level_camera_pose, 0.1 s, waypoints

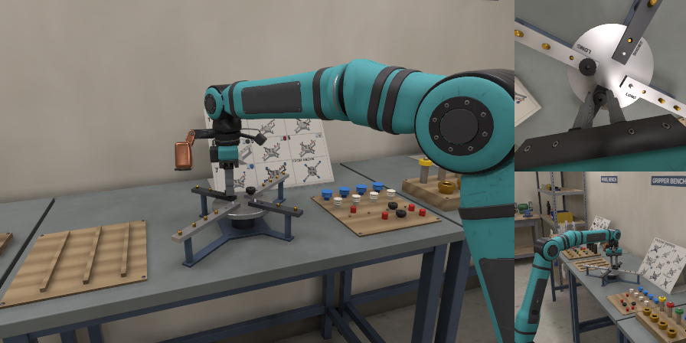R -80 319 854, 0 100 0, 11 0 -99, 23. Camera 412, -1 30 95, 100 2 0
R480580463500600500511500401023

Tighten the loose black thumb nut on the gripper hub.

R480580464500600500496500400012
